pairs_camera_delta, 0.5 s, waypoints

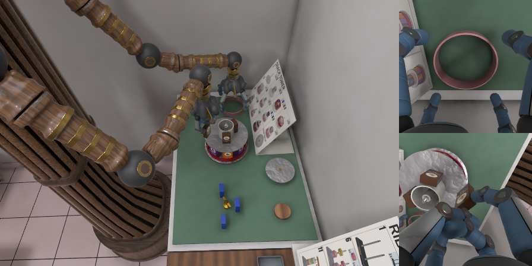R 29 -36 1203, 9 61 78, -88 -32 35, 0, tips 0 19 150, 27 -1 180, 0 -23 111, -27 0 180. L 192 -186 1532, 9 60 80, -70 61 -38, 162, tips 0 91 179, 91 0 179, 0 -91 179, -91 0 179. Base. Camera 1195, -9 -60 -79

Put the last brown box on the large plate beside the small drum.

R: position x=+44 y=-66 z=+34 rotation rx=+1.0 ry=+1.1 rz=+0.8 thumb thumb_x=+0 thumb_y=+9 thumb_z=-11 index index_x=-14 index_y=+0 index_z=-6 middle middle_x=+0 middle_y=-3 middle_z=+3 ring ring_x=+15 ring_y=+0 ring_z=-7 | L: position x=-1 y=+0 z=+0 rotation rx=-0.1 ry=+0.0 rz=+0.0 thumb thumb_x=+0 thumb_y=-1 thumb_z=+0 index index_x=+1 index_y=+0 index_z=+0 middle middle_x=+0 middle_y=+0 middle_z=+0 ring ring_x=+0 ring_y=+0 ring_z=+0 | base forward=+0 left=+0 turn_left=+0.0
